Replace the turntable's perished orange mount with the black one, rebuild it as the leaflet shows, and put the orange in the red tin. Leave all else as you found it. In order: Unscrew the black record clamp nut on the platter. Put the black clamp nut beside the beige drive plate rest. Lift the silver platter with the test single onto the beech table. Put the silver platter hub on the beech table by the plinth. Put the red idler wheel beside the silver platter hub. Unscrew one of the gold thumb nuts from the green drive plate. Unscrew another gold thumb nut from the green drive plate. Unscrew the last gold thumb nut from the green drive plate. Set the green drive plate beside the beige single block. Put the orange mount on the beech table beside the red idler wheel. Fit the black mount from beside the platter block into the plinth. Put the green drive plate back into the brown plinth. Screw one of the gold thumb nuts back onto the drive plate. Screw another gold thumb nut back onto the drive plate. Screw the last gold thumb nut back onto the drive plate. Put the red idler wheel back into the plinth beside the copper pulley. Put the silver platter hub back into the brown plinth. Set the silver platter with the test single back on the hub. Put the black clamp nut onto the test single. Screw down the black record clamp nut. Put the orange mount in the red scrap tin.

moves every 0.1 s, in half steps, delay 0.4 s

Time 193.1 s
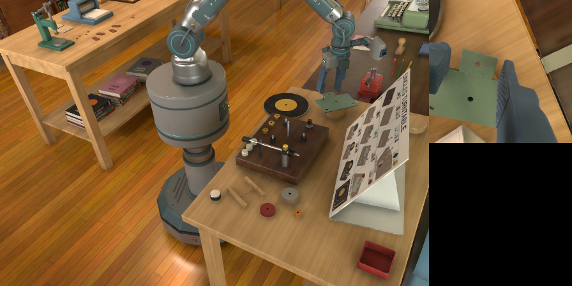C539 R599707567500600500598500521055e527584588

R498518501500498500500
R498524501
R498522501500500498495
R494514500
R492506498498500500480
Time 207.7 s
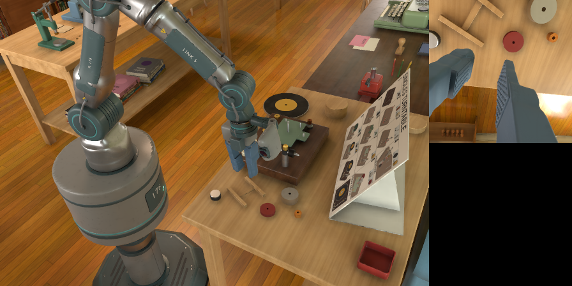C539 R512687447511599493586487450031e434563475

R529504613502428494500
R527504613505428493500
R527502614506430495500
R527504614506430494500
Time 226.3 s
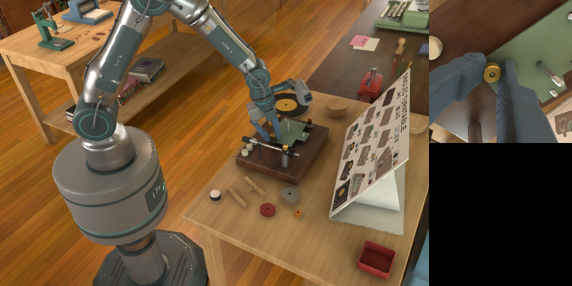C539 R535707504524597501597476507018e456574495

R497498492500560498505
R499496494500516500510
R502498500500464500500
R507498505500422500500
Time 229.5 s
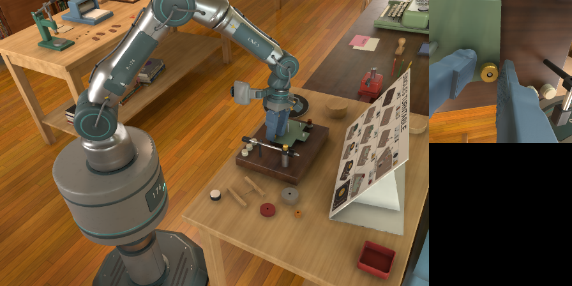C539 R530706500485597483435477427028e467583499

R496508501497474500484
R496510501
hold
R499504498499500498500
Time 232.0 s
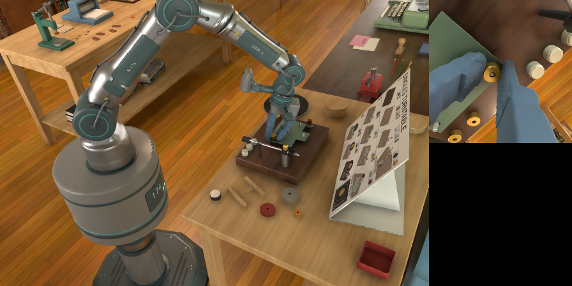C539 R529707504477597507407476528018e470585493

R512502504499622498500
R514502500499622498500
R514500497499622499500
R513500494500620500500
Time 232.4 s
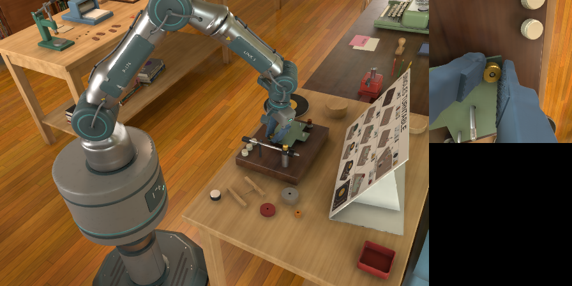C539 R530707506488597521454476585018e467582490

R512500492500610500500
R509500491500600498500
R508500490500592498500
R506500490500586498500
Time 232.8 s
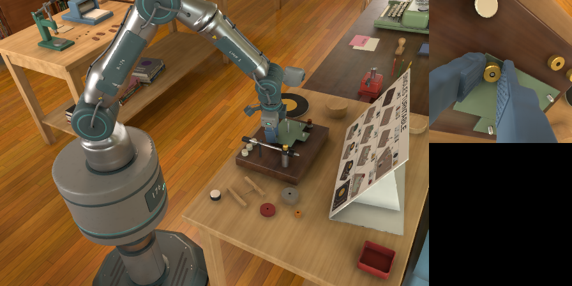C539 R533707506509597522538476589018e461577489

R504500490499582498500
R503500489499582498500
R501500489500582500500
R501500490501582498500
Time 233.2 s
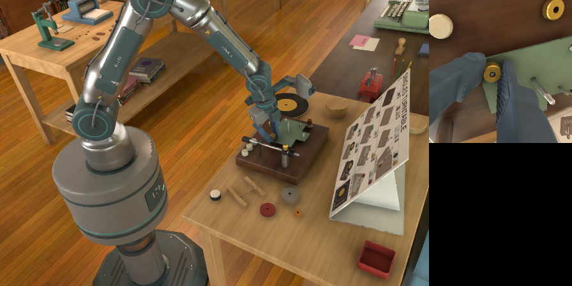C539 R534707504522597509590476536018e457574493

R499500490501584498500
R496500489500592500500
R497500489500592500514
R499498492500560498505
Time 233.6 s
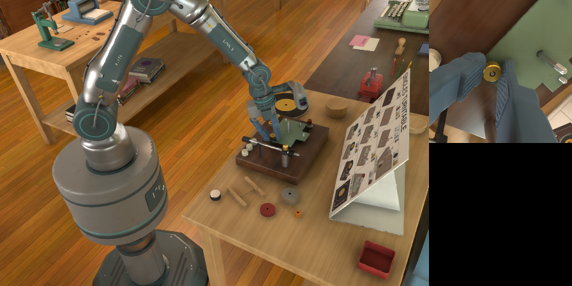C539 R535707503523597495595476479018e456574496

R501496494500516498510
R508494499500464498500
R507496505500422500500
R505498508500408500500
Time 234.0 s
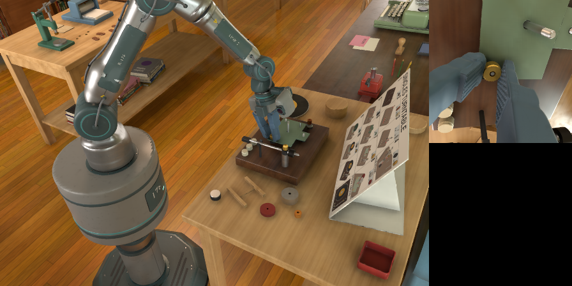C539 R534707501517597483569476432018e458576499

R501494508500412498500
R500496508501416498500
R498498508501418498500
R497498508501418498500
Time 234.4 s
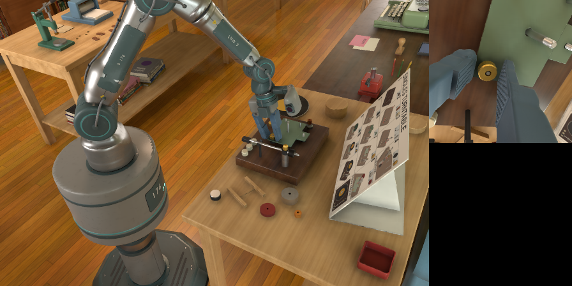C539 R536707502521597490588477459029e457575498

R495500509501418499500
R493500508500416500500
R492500510500412500500
R490498508502406499500
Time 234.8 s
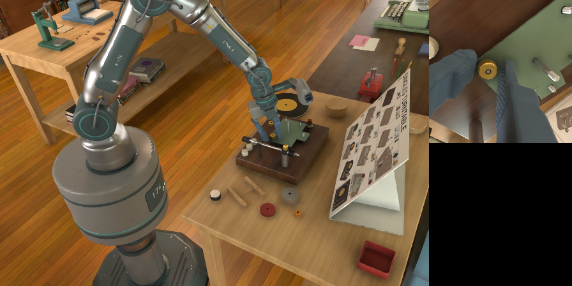C539 R536706504523597504596476517028e456574494

R487496507502394500500
R486496504502384500500
R483498503502380500500
R483498499502380501500
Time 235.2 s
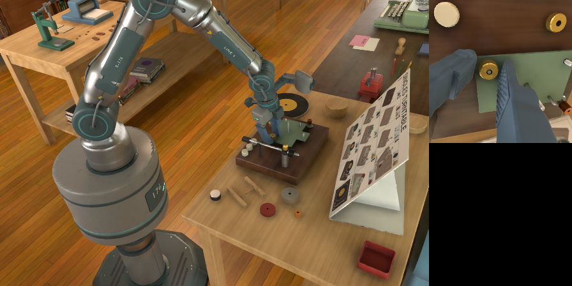C539 R534707506516597516567477571028e458575491

R485500497502380501500
R485500495501380502500
R486500492501378502500
R489500489501378502503
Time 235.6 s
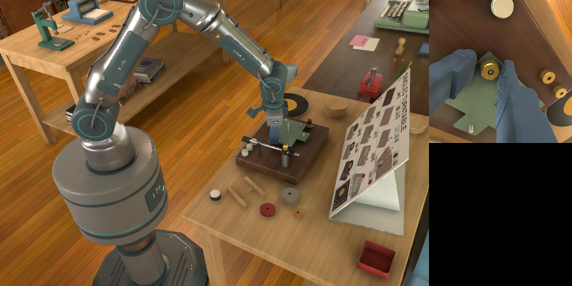C539 R531706507495597523480477595028e464579489

R491500486500380502500
R496502489500392502495
R497504492499434502500
R498508499501476503482
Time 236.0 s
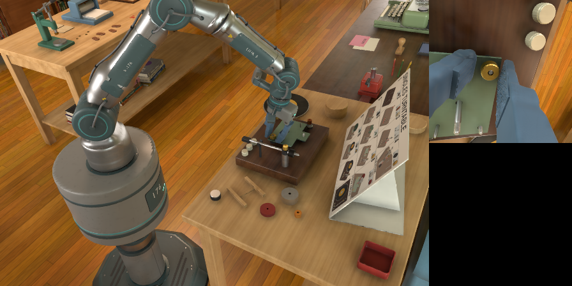C539 R529706505481597513419477553028e467583491

R500504497
R498502499500510500500
R500502503500550500500
R502502507500588500492
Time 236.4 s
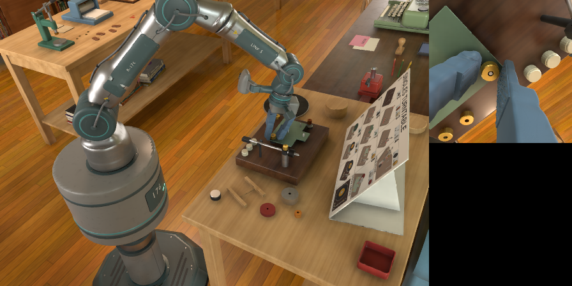C539 R529707503476597499403476495019e470585495

R502502508500606500500
R506502508498610499500
R507502507498610500504
R508502506500610498500
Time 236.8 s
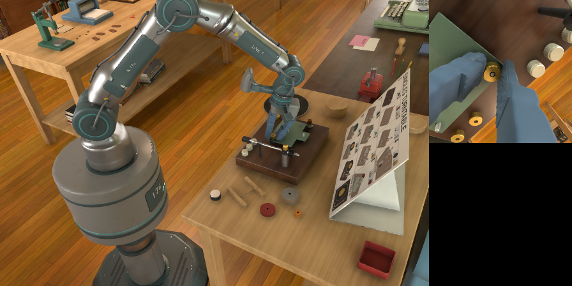C539 R529707504476597505405476518018e470585494

R509502504500610498500
R512502501499610498500
R512502499500610500500
R513502498500610500500
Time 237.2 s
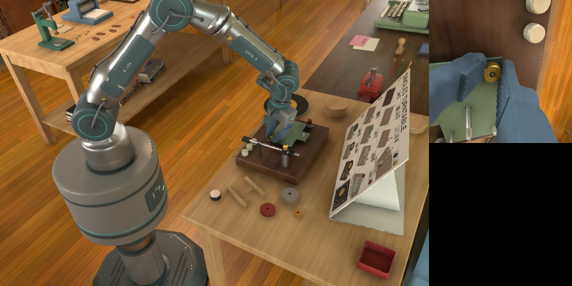C539 R530707506488597521454476585018e466582490

R512502495500608500500
R511502493499606497500
R509502491498600498500
R508502492500592498500
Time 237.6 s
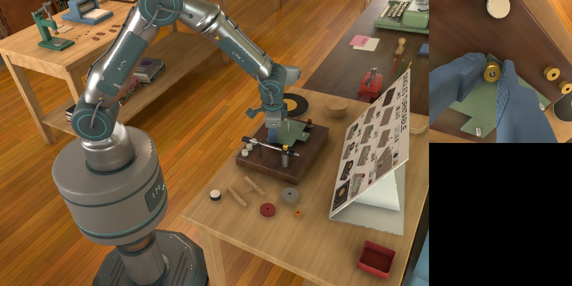C539 R532707506505597524520476595018e462578489

R504500493501568498500
R501502497502534499500
R500502500502512499490
hold
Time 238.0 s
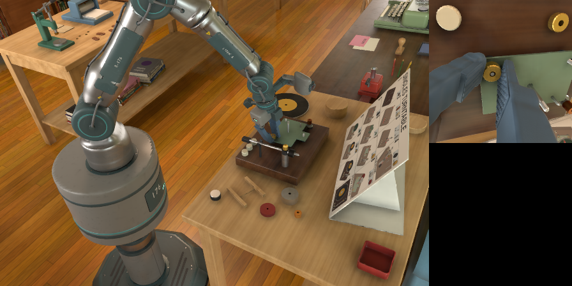C539 R534707505520597512583477551019e457574492

hold
hold
hold
R501500502499502498514
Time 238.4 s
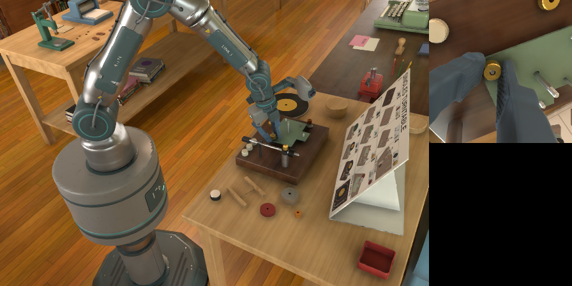C539 R535707504522597510589476539019e457574492

R501496502500502500509
R501494502
R495496499500502500500
R499484498
R499476503501498497500
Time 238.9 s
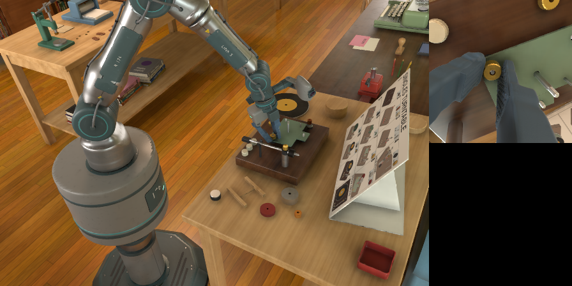C539 R535707504522597509589476539019e457574492

R499468522500484500500
R498466546500464500503
R498480576500442500500
R498498593500428500500
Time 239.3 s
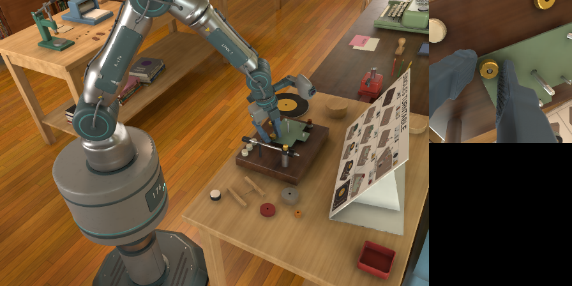C539 R535705505522597509589476538028e455573493

R497508591503430501500
R498510575502442502500
R499520546502464500500
R498530518502484498500
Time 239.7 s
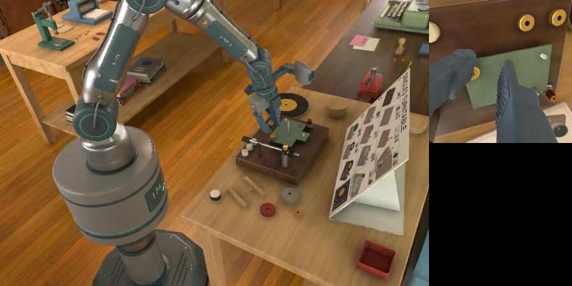C539 R535700517518597515573476564031e455573497

R497522504
R498508500
hold
hold
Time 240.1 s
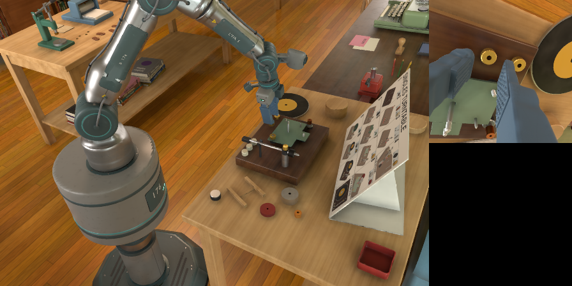C539 R535705530511597520545477586031e460577501

R496504497
R496514499
R496518499
R498516500500500500496
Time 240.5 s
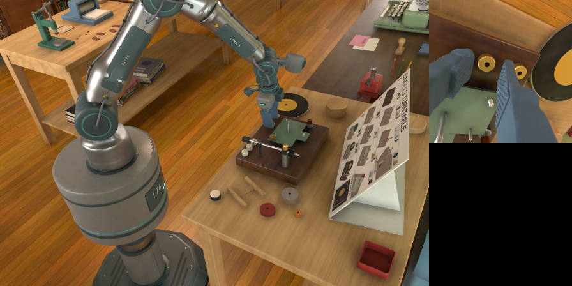C539 R535707531512597521545476586031e461578502

R498512500
R496508497500500500492
R496508497
R498504498502500500493
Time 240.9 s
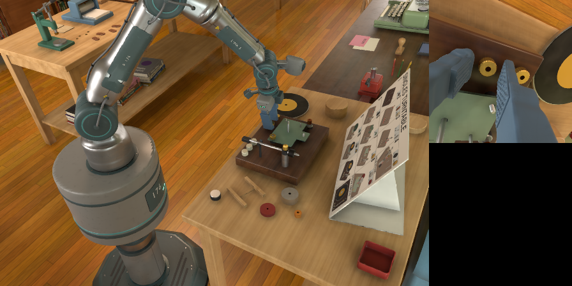C539 R535710531511597521545476586031e462579502

R496504497
R497502495500500498494
hold
R497502495500500500500
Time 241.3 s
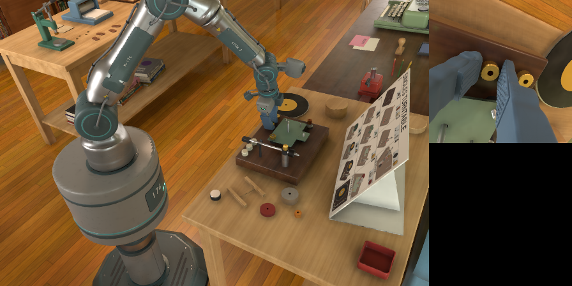C539 R535712530511597521545477586019e463580502

hold
hold
R496496497
R496486497500498500500
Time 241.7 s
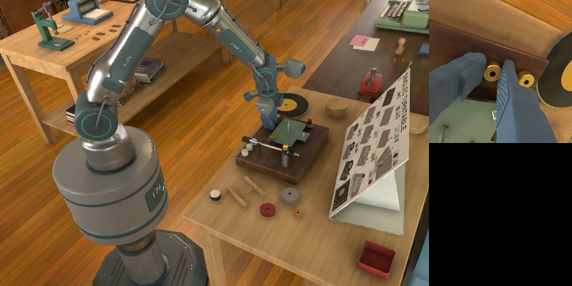C539 R535712530512597521545476586018e463580502

R501466494500482500500
R506450489500460500500
R510452482500432500500
R516460475502408501500
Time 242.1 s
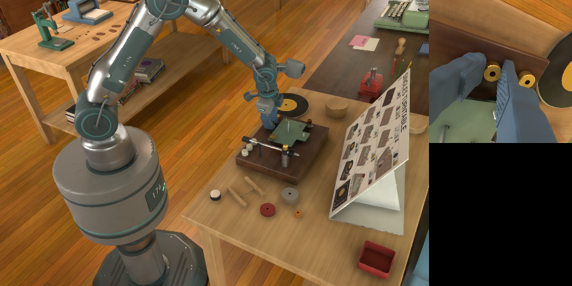C539 R535711530511597521545476586018e463580502

R517464473501394503500
R517464468500390503500
R517466468500388500500
R516472465500386500500
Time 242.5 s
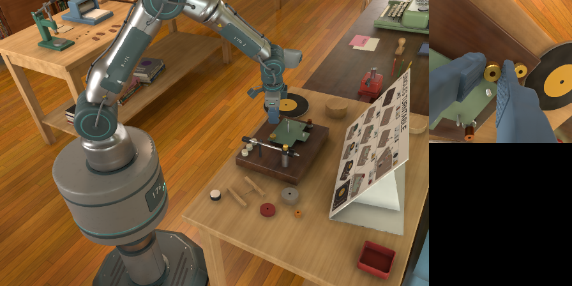C539 R537702527501597524500476597018e463580498

R517478464499386503500
R520484465498386502500
R521486466498386500500
R522488465498386499500
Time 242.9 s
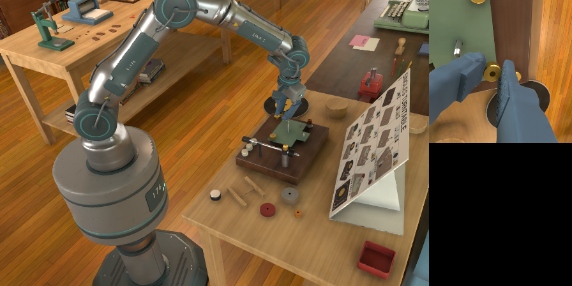C539 R541696521485597518435476572018e468584497

R523494465498388499500
R524502465499388501500
R524508465497386500500
R526514466499386498500
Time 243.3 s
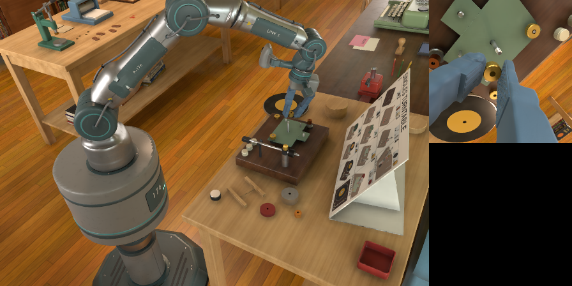C539 R546693513476597500403476499018e474591499

R525518467500390498500
R526518470498396498500
R521516475498412498500
R515514482499434497500
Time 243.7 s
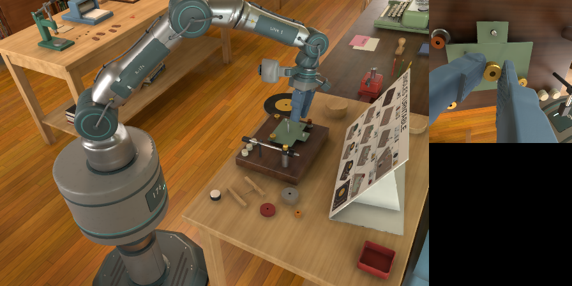C539 R551694506483597482436476427018e476593502

R509524489499460497500
R502534494501480498500
R500524497
hold
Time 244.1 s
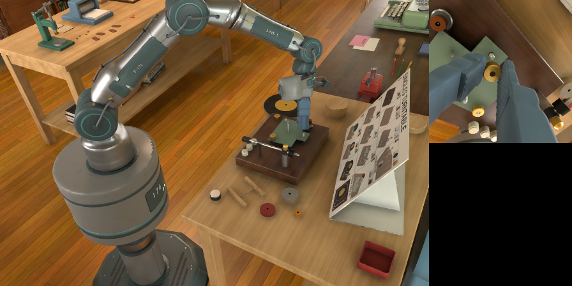C539 R557699500500597475504475403018e474591501

hold
R496496499
hold
hold
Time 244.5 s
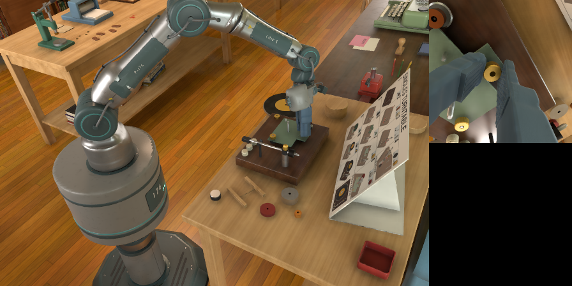C539 R558704499503597476513476404018e475592501

hold
R499502499
R500508500
R500510500
R499504499
hold
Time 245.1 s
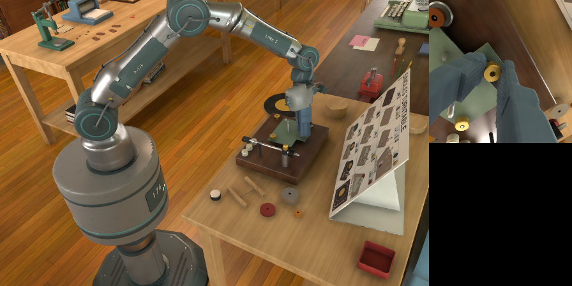C539 R558704499503597476512476404018e475592501

hold
R499502499
R499506499
hold
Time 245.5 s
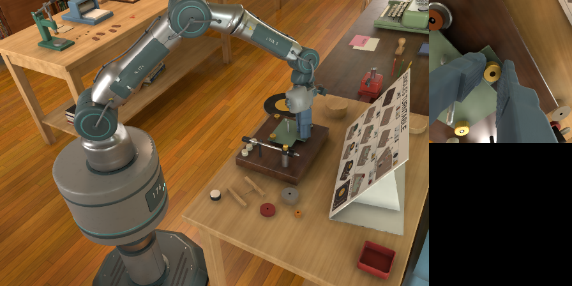C539 R558706500503597476512476404018e476593501

R499502499500500500514
R500502497500500500505
R501502496
hold
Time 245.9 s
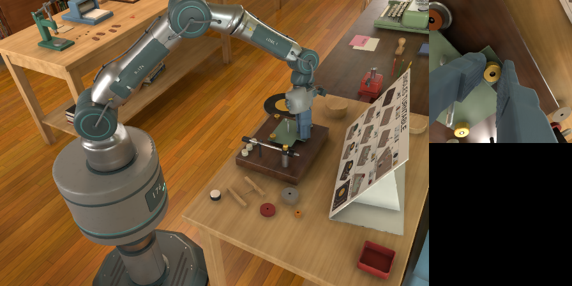C539 R558706499503597476512476404018e476593501

R497502497500500500491
R496502499
R496500499499508499500
R490500499500550500500
R487500499500594500494
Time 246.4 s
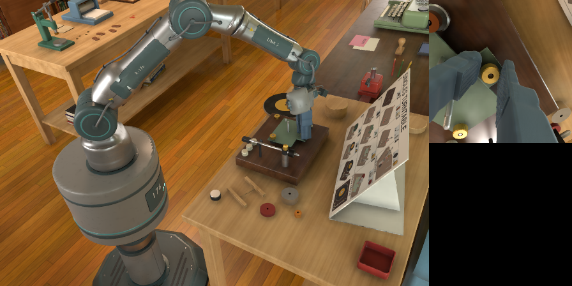C539 R558707499503597476512476404023e476594501

R484500501500616500500
R485500505500620500500
R488500508500622500500
R490500510500622500500
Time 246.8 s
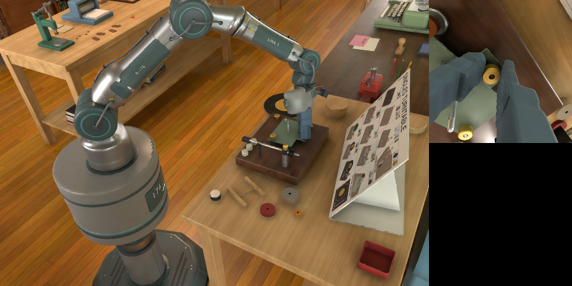C539 R558707499499597476498476403019e477595501

R493500512500620500500
R496500514500620500500
R499500514500620500500
R504500515500622500500
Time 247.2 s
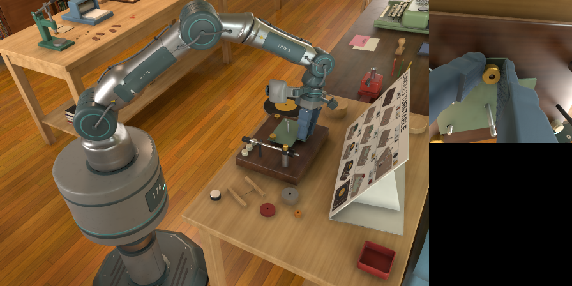C539 R555707500481597485424476439019e483602499

R508500512501622498500
R510500510500620498500
R512500508500620498500
R514500507500622500500
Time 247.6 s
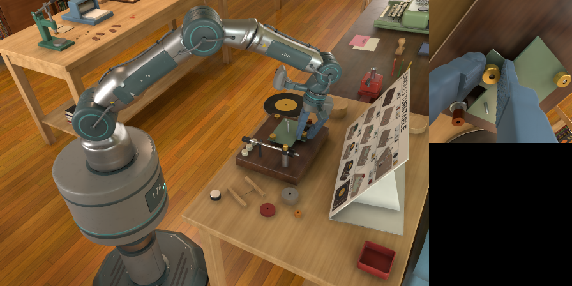C539 R554707503477597507408476531018e484602492

R515500504500622500500
R517500499499620498500
R515500494500620497500
R515500492499620497500
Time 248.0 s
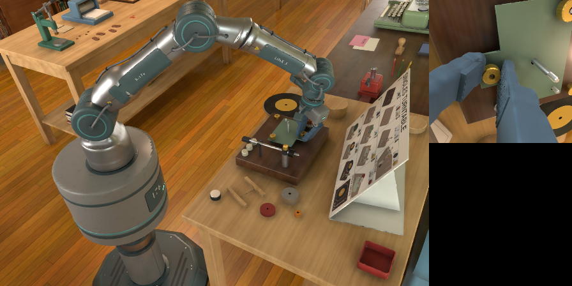C539 R555707505489597521456476587018e480597489

R511500488500614498500
R508500488500604498500
R505500487500598498500
R503500486499596498500
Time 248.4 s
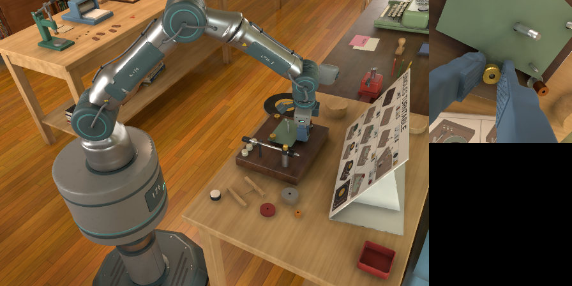C539 R558707505512597521550476583019e473588490

R501500487500594500500
R499500487500594500500
R498500486500596500500
R494500486499600497500
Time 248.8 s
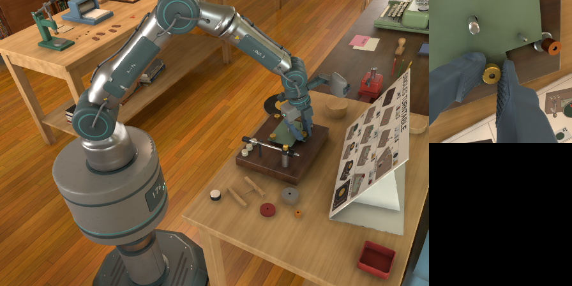C539 R560707504522597508591476533019e471586493

R491500487499608498500
R491500489500592500515
R495498492500550500505
R501496496500492500509
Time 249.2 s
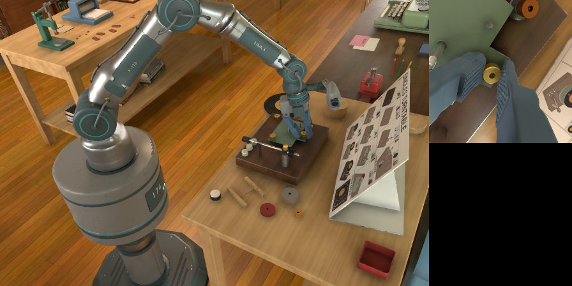C539 R560707502522597492591477466019e471586497

R506498504500436500500
R508498506500402500500
R503498508500396498500
R499500508500400498500
